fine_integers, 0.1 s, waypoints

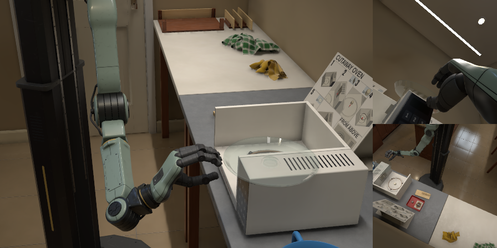R 514 -311 154, 90 43 -5, 4 2 100, 38, tips 19 27 148, 27 84 150, 5 85 150, -16 86 146. Base. Camera 756 -1355 821, -25 85 -45, 96 29 0
51444,-31078,15407,9908,15745,14993,3816,1948,2748,14839,2718,8446,14964,475,8502,14994,-1626,8573,14558,0,0,0

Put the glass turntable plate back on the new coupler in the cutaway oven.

51265,-30995,15443,9955,15792,14923,3823,1967,2772,14839,2715,8378,14961,478,8434,14990,-1624,8576,14554,56,1,10
